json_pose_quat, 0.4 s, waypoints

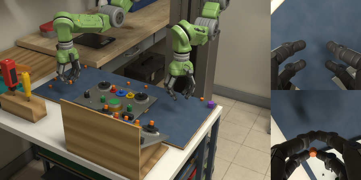R 627 -170 86, 0 0 -100, -97 24 0, 0, tips 18 -5 146, 18 6 146, -18 7 146, -18 -18 146. L 454 282 91, 8 6 -100, 81 -58 3, 32, tips 18 24 147, 18 -24 147, -18 -24 146, -18 24 146. Base. Camera 1470 883 793, -67 -54 -50, -63 78 -1
{"right": {"position": [0.627, -0.170, 0.086], "rotation": [0.000, -0.618, 0.786, -0.002], "gripper": 0.000, "thumb": [0.018, -0.005, 0.146], "index": [0.018, 0.006, 0.146], "middle": [-0.018, 0.007, 0.146], "ring": [-0.018, -0.018, 0.146]}, "left": {"position": [0.454, 0.282, 0.091], "rotation": [0.007, -0.887, -0.458, -0.047], "gripper": 0.032, "thumb": [0.018, 0.024, 0.147], "index": [0.018, -0.024, 0.147], "middle": [-0.018, -0.024, 0.146], "ring": [-0.018, 0.024, 0.146]}, "base": [0.000, 0.000, 0.000]}

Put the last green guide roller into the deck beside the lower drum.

{"right": {"position": [0.609, -0.073, 0.087], "rotation": [-0.002, -0.732, 0.682, -0.001], "thumb": [0.018, 0.003, 0.141], "index": [0.018, -0.006, 0.140], "middle": [-0.018, -0.007, 0.139], "ring": [-0.018, -0.003, 0.141]}, "left": {"position": [0.394, 0.345, 0.083], "rotation": [0.016, -0.950, -0.305, -0.062], "thumb": [0.018, 0.023, 0.147], "index": [0.018, -0.023, 0.147], "middle": [-0.018, -0.025, 0.146]}}
